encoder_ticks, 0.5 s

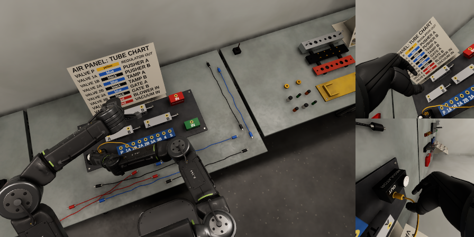R joints 69 3 -103 81 17 -39 10, 534 168 112, 72 -2 -70, 0 100 -3, 13, tips 12 22 104, 13 57 105, 6 37 62, -8 34 56, -18 33 49. L joints 123 12 -109 88 86 -70 77, 567 -24 407, 0 0 -100, -100 0 0, 15, tips 13 -20 105, 13 -58 105, 5 -37 62, -8 -33 55, -18 -32 50. Torso joints 848. Base. Camera 186 -123 1220, 33 -11 -94, -34 -94 -1
2835,2079,871,2970,2239,1607,2164,13,12,22,104,13,57,105,6,37,62,-8,34,56,-18,33,49,3442,2183,805,3047,3027,1255,2928,15,13,-20,105,13,-58,105,5,-37,62,-8,-33,55,-18,-32,50,848,0,0,2048

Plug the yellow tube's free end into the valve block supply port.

2960,2277,931,3264,2498,1440,2227,14,13,21,104,13,58,105,6,37,61,-9,34,56,-17,33,50,3442,2183,805,3046,3028,1254,2927,14,13,-20,104,13,-59,105,5,-37,62,-8,-33,56,-17,-32,50,847,0,0,2048
